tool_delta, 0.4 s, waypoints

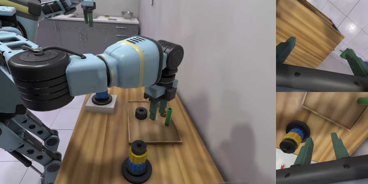R 91 346 458, 0 100 0, 71 0 70, 40. L -282 161 1051, 0 100 0, -45 0 89, 110. Base. Camera 518, 3 50 86, 100 -7 0

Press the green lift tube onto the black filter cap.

R540644548500500494500 L500500500 B500500500
